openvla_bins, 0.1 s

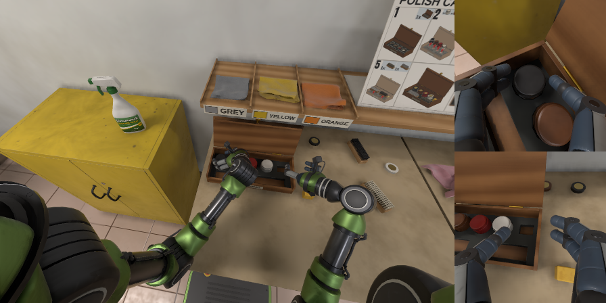R 270 58 687, -2 -32 95, 100 -2 2, 58, tips 0 -38 145, 12 37 147, -12 37 147. L -24 27 818, -56 0 83, 66 -60 45, 56, tips 0 36 145, 12 -36 147, -12 -38 147. Base. Camera 1531, 0 -59 -80

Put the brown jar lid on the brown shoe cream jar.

128 128 128 128 128 128 117 128 128 128 128 128 128 128 128 128 129 126 123 128 128 128 113 128 128 128 128 128 128 128 128 128 128 128 128
